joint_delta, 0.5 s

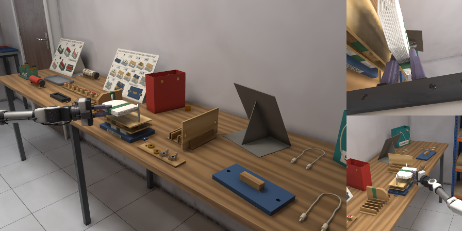R joints -73 70 104 131 12 -12 13, 732 -148 126, 68 -74 0, 0 0 100, 20. Torso joints 555. Base. Camera -130 -950 550, 81 46 -37, 49 -87 -1

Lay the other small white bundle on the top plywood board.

R491435532453544545528480 B500500500
